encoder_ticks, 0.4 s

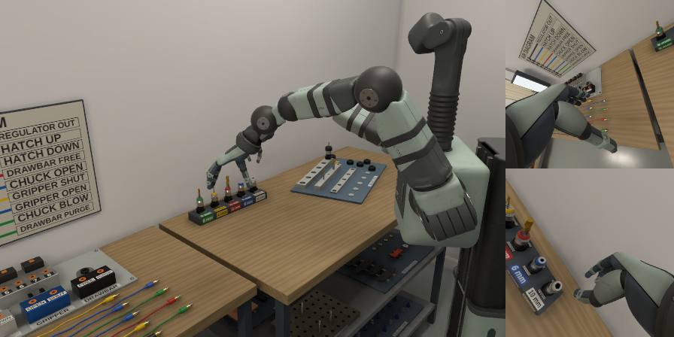R joints 120 11 -52 63 -40 -14 27, 615 -505 1022, -1 0 -100, 91 -41 -1, 15, tips 13 20 104, 13 59 105, 6 36 62, -8 34 55. L joints 154 1 32 91 32 -26 0, 570 71 1155, 0 0 -100, -100 0 0, 81, tips 13 10 103, 18 -89 104, 3 -89 105, -11 -90 102. Torso joints 742. Base. Camera 318 1071 1579, 18 -92 -35, -98 -18 -3
3408,2175,1455,2761,1595,1884,2359,15,13,20,104,13,59,105,6,36,62,-8,34,55,3795,2057,2407,3085,2408,1758,2047,81,13,10,103,18,-89,104,3,-89,105,-11,-90,102,742,0,0,2048

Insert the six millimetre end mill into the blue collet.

3409,2171,1455,2765,1596,1885,2360,16,13,20,104,12,59,105,6,36,62,-8,34,55,3794,2059,2406,3085,2407,1759,2045,81,13,10,103,18,-89,104,3,-89,105,-11,-90,102,742,1,2,1950
